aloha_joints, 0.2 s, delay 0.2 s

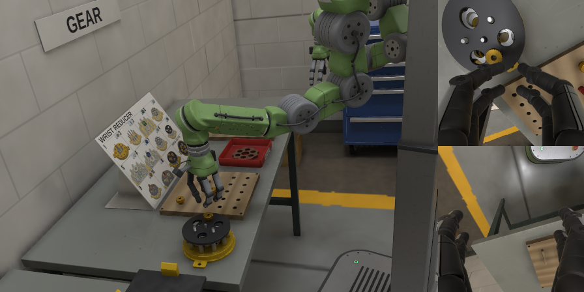R joints 31 -36 90 64 105 165 -15, 376 -371 144, 0 0 -100, 0 100 0, 126, tips 18 -74 147, 18 74 147, -18 74 147, -18 -74 147. L joints 53 -8 71 46 126 140 -123, 352 553 95, 0 1 -100, 96 -28 0, 16, tips 18 16 147, 18 -16 147, -18 -16 146, -18 16 146. Torso joints 773. Base. Camera -330 1333 761, 55 -71 -44, -82 -56 -14
[0.918, -0.131, 1.245, 0.796, 2.196, 2.445, -2.145, 0.13, 0.018, 0.016, 0.147, 0.018, -0.016, 0.147, -0.018, -0.016, 0.146, -0.018, 0.016, 0.146, 0.534, -0.636, 1.576, 1.123, 1.836, 2.872, -0.269, 1.00, 0.018, -0.074, 0.147, 0.018, 0.074, 0.147, -0.018, 0.074, 0.147, -0.018, -0.074, 0.147, 0.773, 0.000, 0.000, 0.000]

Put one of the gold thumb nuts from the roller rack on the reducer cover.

[0.762, -0.154, 1.125, 1.017, 2.067, 2.613, -1.284, 0.13, 0.018, 0.016, 0.147, 0.018, -0.016, 0.147, -0.018, -0.017, 0.147, -0.018, 0.016, 0.147, 0.535, -0.637, 1.576, 1.123, 1.836, 2.872, -0.270, 1.00, 0.018, -0.074, 0.147, 0.018, 0.074, 0.147, -0.018, 0.074, 0.147, -0.018, -0.074, 0.147, 0.773, 0.000, 0.000, 0.000]
